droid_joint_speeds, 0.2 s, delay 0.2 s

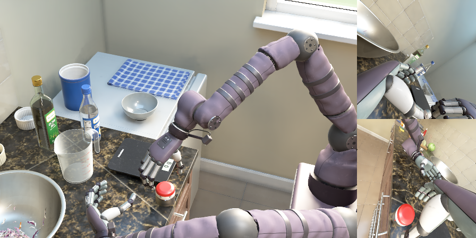R joints -21 33 17 103 -26 24 -4, 574 106 1001, 0 0 -100, 56 83 0, 93, tips 15 -12 140, 21 96 141, 4 97 140, -12 96 136, -27 99 121. L joints 32 49 11 66 69 73 -31, 679 229 1030, -13 -99 0, -99 13 0, 83, tips 15 7 140, 21 -91 141, 4 -92 141, -12 -92 136, -27 -95 121. Torso joints 505. Camera 263 1020 2008, 23 -75 -63, -95 -31 3

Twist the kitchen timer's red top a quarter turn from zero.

[-0.04, 0.12, -0.13, 0.08, -0.06, -0.22, 0.03, 0.29, -0.002, 0.024, 0.003, 0.000, -0.017, 0.000, 0.000, 0.007, 0.003, 0.000, -0.010, 0.000, 0.000, -0.007, 0.000, 0.00, 0.00, 0.00, 0.00, 0.00, 0.00, 0.00, 0.27, 0.000, 0.000, 0.000, 0.000, 0.000, 0.000, 0.000, 0.000, 0.000, 0.000, 0.000, 0.000, 0.000, 0.000, 0.000, 0.000]
